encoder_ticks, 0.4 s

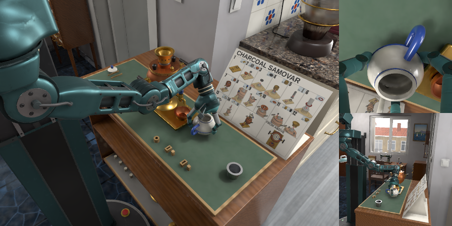R joints -96 53 42 -40 -98 -87, 94 552 64, 0 0 -100, -100 3 0, 90, tips 0 -53 152, 46 27 152, -46 27 152. Torso joints 633. Base. Camera 563 -23 778, -57 47 -67, 63 77 0
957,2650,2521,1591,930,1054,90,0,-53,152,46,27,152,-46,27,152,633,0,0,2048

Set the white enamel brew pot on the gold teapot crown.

957,2649,2554,1587,904,1033,75,0,-31,149,17,10,145,-18,10,145,633,0,0,2048
